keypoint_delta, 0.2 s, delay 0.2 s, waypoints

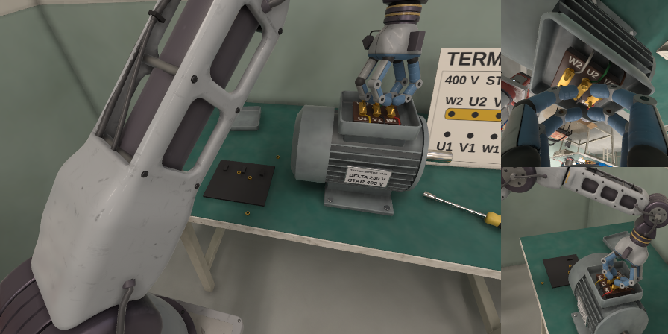R 258 300 493, -9 93 -35, 93 20 29, 15, tips 18 -15 131, 18 15 131, -18 12 130, -18 -11 130. Base. Camera 535, -5 68 73, 100 7 0

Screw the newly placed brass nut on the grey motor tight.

R481499506572501489541500518t500501499i500499499m500502500r500498500 B500500500
